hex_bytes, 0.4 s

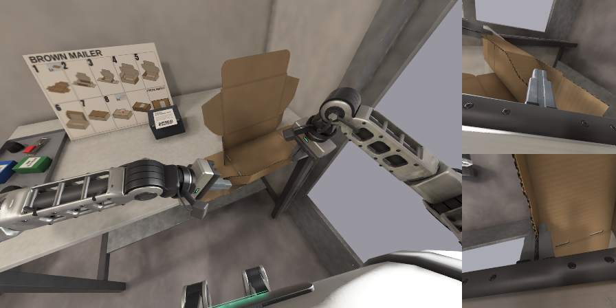R 206 377 328, -10 98 18, -47 -21 86, 3. L -14 376 225, 68 65 34, -58 76 -28, 0. Base. Head -12 48. Camera 1276, 0 74 67, 100 0 0

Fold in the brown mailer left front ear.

800800800800800800FEF6FC7A08157DD82182AFFF800800800800800
